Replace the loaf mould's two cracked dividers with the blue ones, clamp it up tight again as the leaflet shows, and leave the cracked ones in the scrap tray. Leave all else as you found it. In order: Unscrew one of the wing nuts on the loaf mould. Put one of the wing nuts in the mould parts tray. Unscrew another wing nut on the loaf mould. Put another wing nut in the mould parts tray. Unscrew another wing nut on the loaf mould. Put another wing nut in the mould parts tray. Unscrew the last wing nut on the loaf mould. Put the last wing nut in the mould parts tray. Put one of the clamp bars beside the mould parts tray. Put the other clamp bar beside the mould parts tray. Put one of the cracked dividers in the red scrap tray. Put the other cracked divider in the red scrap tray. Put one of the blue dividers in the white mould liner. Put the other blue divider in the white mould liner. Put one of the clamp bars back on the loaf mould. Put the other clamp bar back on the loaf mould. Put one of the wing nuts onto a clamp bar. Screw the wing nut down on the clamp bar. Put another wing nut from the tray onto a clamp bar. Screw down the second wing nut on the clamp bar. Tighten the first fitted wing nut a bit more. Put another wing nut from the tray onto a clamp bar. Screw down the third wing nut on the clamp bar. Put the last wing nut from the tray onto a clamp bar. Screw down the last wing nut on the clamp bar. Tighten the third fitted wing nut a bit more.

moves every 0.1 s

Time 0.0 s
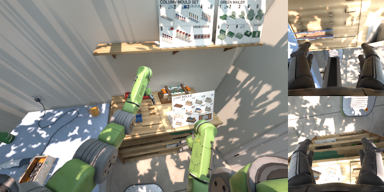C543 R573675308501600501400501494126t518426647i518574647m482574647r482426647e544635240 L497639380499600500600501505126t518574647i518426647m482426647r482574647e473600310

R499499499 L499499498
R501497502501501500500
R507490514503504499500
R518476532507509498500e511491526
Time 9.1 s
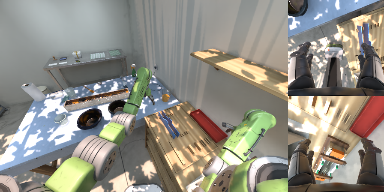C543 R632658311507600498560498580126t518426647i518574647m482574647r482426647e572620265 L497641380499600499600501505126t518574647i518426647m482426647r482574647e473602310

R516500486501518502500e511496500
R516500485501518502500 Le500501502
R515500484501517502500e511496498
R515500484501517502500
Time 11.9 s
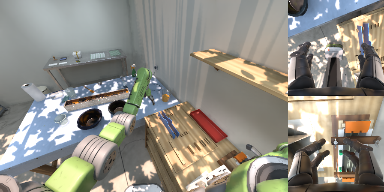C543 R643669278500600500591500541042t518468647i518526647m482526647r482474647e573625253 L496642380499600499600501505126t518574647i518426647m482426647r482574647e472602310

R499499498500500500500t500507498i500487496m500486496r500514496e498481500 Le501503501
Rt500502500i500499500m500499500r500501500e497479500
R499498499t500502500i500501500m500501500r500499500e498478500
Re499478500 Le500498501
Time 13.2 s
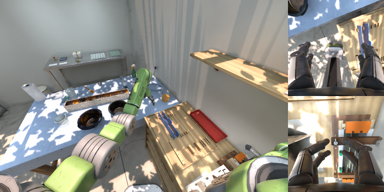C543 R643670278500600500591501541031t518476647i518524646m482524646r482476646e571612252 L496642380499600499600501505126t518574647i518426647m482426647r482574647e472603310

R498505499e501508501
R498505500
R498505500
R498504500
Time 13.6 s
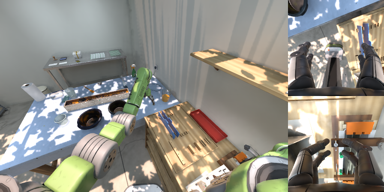C543 R643672279500600500591501541031t518476647i518524646m482524646r482476646e571614252 L496641380499600499600501505126t518574647i518426647m482426647r482574647e472602311

R498505499
R498505499
R498505499
hold
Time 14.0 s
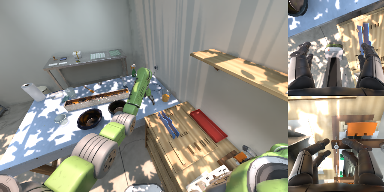C543 R643674279500600500591501541031t518476647i518524646m482524646r482476646e570615252 L496641380499600499600501505126t518574647i518426647m482426647r482574647e473602311

hold
hold
R500499500t500504500i500496500m500496500r500504500
R501499500t500505500i500495500m500495500r500505500
R500499500499500500500t500505500
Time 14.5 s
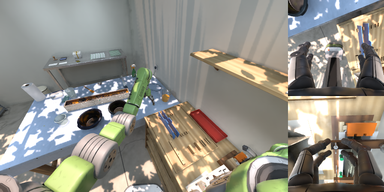C543 R643674279500600500591501541024t518480647i518520646m482520647r482480647e571615253 L496641380499600499600501505126t518574647i518426647m482426647r482574647e473602311

Rt500505500i500495500m500495500r500505500
Rt500505500i500495500m500495500r500505500
Rt500505500i500495500m500495500r500505500
Rt500505500i500495500m500495500r500505500
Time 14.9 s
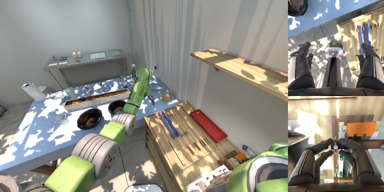C543 R643674279499600499591501541014t518485647i518516647m482516647r482485647e571615253 L496641380499600499600501505126t518574647i518426647m482426647r482574647e472602311

Rt500505500i500495500m500495500r500505500
Rt500505500i500495500m500495500r500505500
Rt500505500i500495500m500495500r500505500
Rt500505500i500495500m500495500r500505500
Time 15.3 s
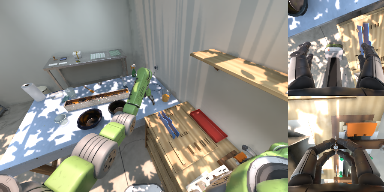C543 R643674279499600499591501541003t518491647i518510647m482510647r482490647e571615253 L496641380499600499600501505126t518574647i518426647m482426647r482574647e473602311

Rt500505500i500495500m500495500r500505500
Rt500496500i500502500m500502500r500498500
R500499498t500495499m500503499
R500499497t500494499i500504500m500504499r500497499
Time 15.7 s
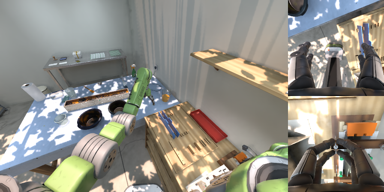C543 R643674279500600499591501541004t518489647i518510647m482510646r482489647e571615253 L497641380499600499600501505126t518574647i518426647m482426647r482574647e473602311

Rt500498500i500502500m500502500
hold
Rt500501500r500501500
Rr500501500
Rt500503500i500497500m500497500r500502500
Rt500505500i500495500m500495500r500505500
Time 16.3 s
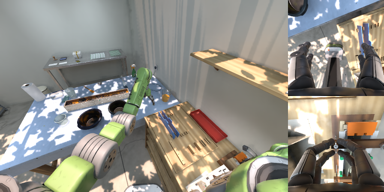C543 R643674279499600499591501541004t518490647i518510647m482510647r482490646e571615253 L496641380499600499600501505126t518574647i518426647m482426647r482574647e473602311

Rt500505500i500495500m500495500
Rt500505500i500495500m500495500r500505500
Rt500507496i500490495m500491495r500509495
Rt500518489i500473484m500474484r500526484
Rt500528480i500460469m500461470r500539470
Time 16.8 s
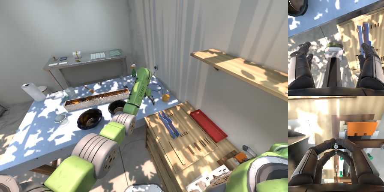C543 R643675279499600499591501541000t519494646i518506646m482507646r482493646e571615253 L497641380499600499600501505126t518574647i518426647m482426647r482574647e473602311

Rt500529480i500459467m500459468r500541468
hold
Rr500540469
Rt498524483
hold
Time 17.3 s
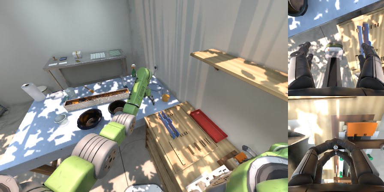C543 R643675279499600499591501541000t520498643i518504645m482506645r482493645e571615252 L496641380499600499600501505126t518574647i518426647m482426647r482574647e472602310

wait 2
R499496497t498521486i500465473m500463473r500537473
R499495496t499510494i500479487m500478487r500523487
Rt499496501i500499498m500497498r500503498
Rt499491503i500507501m500505501r500495501
Rm500505501r500495501
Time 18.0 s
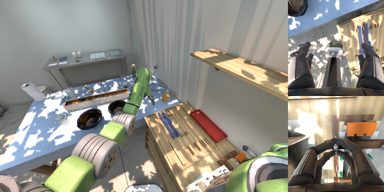C543 R643674278499600499591501541000t520495644i518506645m482508646r482492646e570615252 L496641380499600499600501505126t518574647i518426647m482426647r482574647e472602310

Rt498493502i500506501m500505501r500495501
Rt498496501i500503501m500502501r500498501
Rt499499500
R500500501m500499500r500501500
